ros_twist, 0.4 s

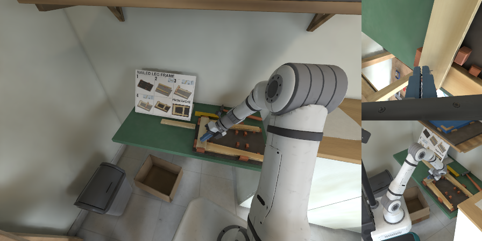R 430 289 891, -36 51 -78, 49 -61 -62, 2. Base. Head 29 47. Camera -8 187 1508, 60 33 -73, 49 -87 0

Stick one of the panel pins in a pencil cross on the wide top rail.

twist: {linear: {x: -0.001, y: 0.006, z: 0.009}, angular: {x: -0.50, y: -0.39, z: 0.00}}
gripper: {position: 0.000}
cmd_vel: {linear: {x: 0.000, y: 0.000}, angular: {z: 0.000}}
head: {pan: 0.00, tilt: 0.00}
